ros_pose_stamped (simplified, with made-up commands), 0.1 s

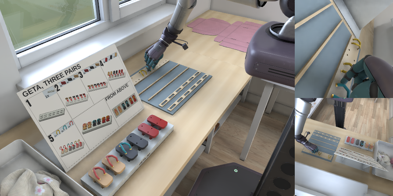R 628 -130 34, 35 -1 -94, 10 99 3, 18, tips 15 23 125, 15 68 126, 6 44 69, -10 40 62, -21 40 56. Base. Camera 58 839 703, 41 -67 -61, -85 -52 0
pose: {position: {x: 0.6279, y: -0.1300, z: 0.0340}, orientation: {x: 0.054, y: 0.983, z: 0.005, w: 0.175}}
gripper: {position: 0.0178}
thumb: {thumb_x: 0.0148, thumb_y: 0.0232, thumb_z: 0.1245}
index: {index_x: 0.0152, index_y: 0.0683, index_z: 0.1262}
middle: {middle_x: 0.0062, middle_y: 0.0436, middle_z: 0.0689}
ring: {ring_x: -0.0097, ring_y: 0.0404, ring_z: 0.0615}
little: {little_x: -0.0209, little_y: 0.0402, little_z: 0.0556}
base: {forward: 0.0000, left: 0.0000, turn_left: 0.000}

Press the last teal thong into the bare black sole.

pose: {position: {x: 0.6273, y: -0.1294, z: 0.0526}, orientation: {x: 0.054, y: 0.983, z: 0.005, w: 0.175}}
gripper: {position: 0.0030}
thumb: {thumb_x: 0.0155, thumb_y: 0.0297, thumb_z: 0.1236}
index: {index_x: 0.0158, index_y: 0.0620, index_z: 0.1251}
middle: {middle_x: 0.0061, middle_y: 0.0435, middle_z: 0.0697}
ring: {ring_x: -0.0098, ring_y: 0.0404, ring_z: 0.0620}
little: {little_x: -0.0205, little_y: 0.0395, little_z: 0.0558}
base: {forward: 0.0000, left: 0.0001, turn_left: 0.000}
